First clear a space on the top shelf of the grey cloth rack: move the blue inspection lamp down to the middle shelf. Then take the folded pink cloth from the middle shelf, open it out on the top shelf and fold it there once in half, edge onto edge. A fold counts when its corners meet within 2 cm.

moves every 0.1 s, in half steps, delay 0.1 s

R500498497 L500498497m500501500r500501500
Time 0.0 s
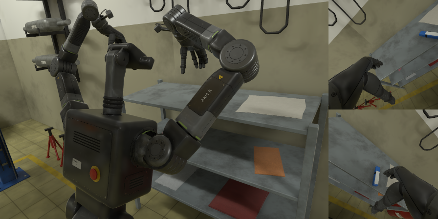C520 R521545483500600500562500578096t515488623i521606624m504606625r487607622l472604602e547530404 L440528523500600500437500422096t515512623i521394624m504394625r487393622l472396602e374537513

R514500485501500499500 L517502494503506500500t500494501i500506501m500506500r500506500l500504502
R536500465506500497500 L545510490506514500500t500489501i500511501m500512500r500512500l500509504
R556502448507500496500 L577518485511524500500t500488501i500512501m500512500r500512500
R567504440507500496500 L600522478514532499500t500494500i500505500m500501500r500506500l500504502
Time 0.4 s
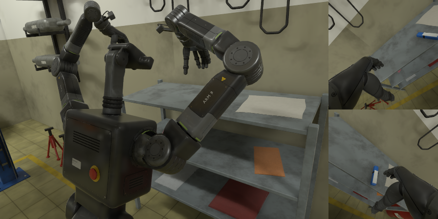C520 R525546479501600502562498578096t515488623i521606624m504606625r487607622l472604602e549531401 L445529522500600502433502426085t515503624i521404626m504403625r487403622l472402605e375537514

R569504438507500496500e537532431 L608526478514536499500t500486501i500506501m500503500r500505500l501505502e546496515
R566504438508500494500e531532428 L608528481514536499500t500498500i500501500m500503500r500503500l501504502e550496514
R563502438507500493500 L608528481515536498500t500499500i500503500m500505500r500503500e554498515
R564504440507500493500 L608528481515538498500t500497500i500500499m500501500e560500515
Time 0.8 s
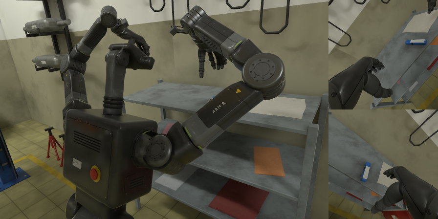C520 R539547467505600507562491578096t515488623i521606624m504606625r487607622l472604602e556538387 L467535519502599512417508445071t515494625i521409626m504408625r488409622l473407608e384536517

R564502443507500493500 L608526481515538498500t501478498i500509500m500505499
R562504443507500496500 L608528481515536498500t500501500i500501500m500502500
R553502449507500496500 L608528481515536498500i500499500
R544502459 L608528481515538498500
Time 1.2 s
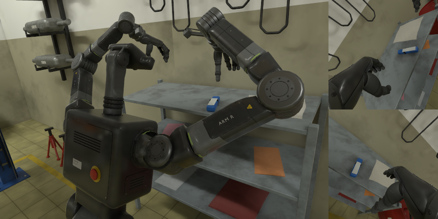C520 R551548456509599512562485577096t515488623i521606624m504606625r487607622l472604602e561546374 L489541515506597522406513469060t515487625i521413626m504411625r488410622l473408608e397537519

R527500474503500497500 L607528482515538498500e572512507
L606528483514536497500e574512503
L606530483514536497500e576514500
L606530483515536498500e579518497
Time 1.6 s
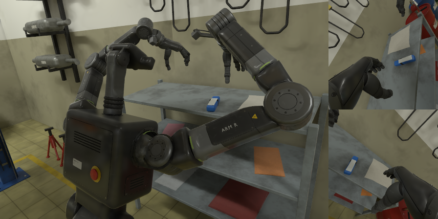C520 R557548452510598514561482577096t515488623i521606624m504606625r487607622l472604602e562551368 L511546511513595529401515495069t515495625i521411626m504410625r488410622l473408608e412538520

L606530483515538498500
L604528482515536498500
L601536485514534497500
L596550488514532497500
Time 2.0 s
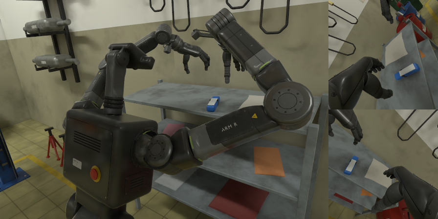C520 R557548452511598514562483577096t515488623i521606624m504606625r487607622l472604602e562551368 L533553508522591534404515522070t515495625i521411626m504410625r488410622l473408608e429542519

L573566497511524497500e554540498
L548578504507516498500e534542507
R496496499 L527580509e513542515
L512572508501504499500e505536518
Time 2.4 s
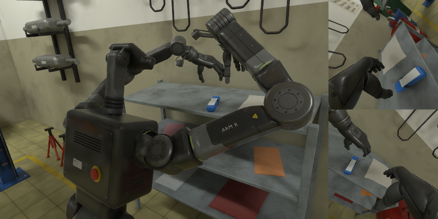C520 R557548452511598514562483577096t515488623i521606624m504606625r487607622l472604602e562551368 L548567507528589536408514537070t515495625i521411626m504410625r488410622l473408608e440550518

L503550506e499526513
L497522503
hold
hold
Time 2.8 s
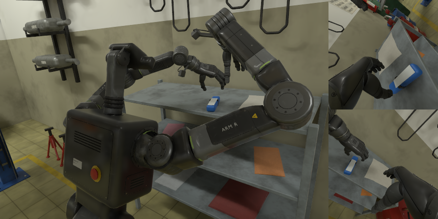C520 R557548452511598514562482577096t515488623i521606624m504606625r487607622l472604602e562551368 L549575509529589536409514538070t515495625i521411626m504410625r488410622l473408608e441555520

hold
hold
R497498500
R494496500 L496496499
L494494500
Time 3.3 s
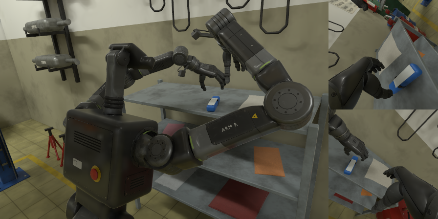C520 R557548452511598514562483577096t515488623i521606624m504606625r487607622l472604602e562551368 L549575509529589536409514538070t515495625i521411626m504410625r488410622l473408608e441555520

hold
hold
hold
L499522499t500499500i500503500m500503500r500503500l500505501
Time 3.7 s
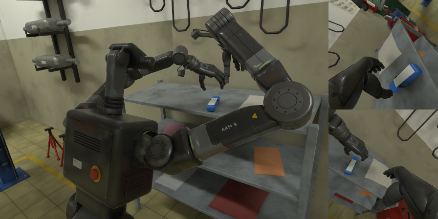C520 R556548452511598514562483577096t515488623i521606624m504606625r487607622l472604602e562551368 L549575509529589536409514538070t515495625i521411626m504410625r488410622l473408608e440555521

L499548499t500497500i500504500m500505500r500505500
L499566501i500504500
L497564503t500497500
L499556501t500501500r500501500
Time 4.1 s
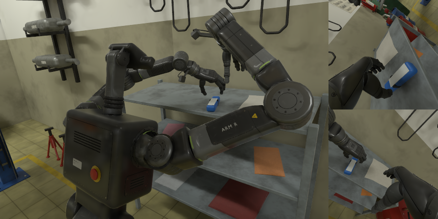C520 R556548452511598514562483577096t515488623i521606624m504606625r487607622l472604602e562551368 L549583509529589536409514538064t515493625i521415626m504415625r488414622l473413609e440559522

R496496499 L497544500t500493500i500504500m500502500
L497526500t500500499i500501500m500501500
Lt500497500i500502500m500501500
Lt500501500i500498500m500499500
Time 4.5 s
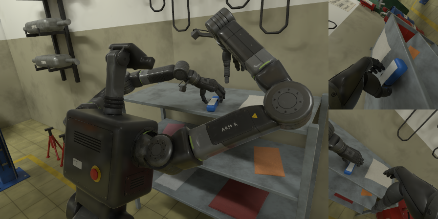C520 R556548452511598514562483577096t515488623i521606624m504606625r487607622l472604602e562551368 L549593509529589536409514538057t515489625i521418626m504416625r488415622l473413609e439564524

hold
Lt500501500
Lt500496500i500505500m500505500r500505500l500505500
Li500504500
Lt500496500i500505500m500505500r500505500l500504500
